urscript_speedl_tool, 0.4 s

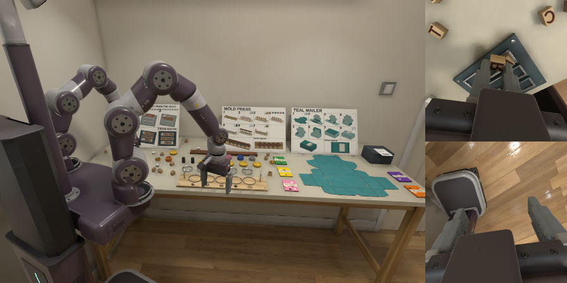R 17 528 740, -1 100 0, 89 1 -45, 94. L -426 600 1089, 1 100 0, 61 0 -80, 21. Base. Camera 674, 0 41 91, 100 -1 0

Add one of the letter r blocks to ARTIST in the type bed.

speedl(in_tool([0.000, 0.000, 0.000, 0.00, 0.00, 0.00]), a=5) # right
rq_move(0) # right
speedl(in_tool([-0.044, 0.010, 0.020, 0.01, 0.00, 1.46]), a=5) # left
rq_move(212) # left
set_base([0.000, 0.000, 0.000])
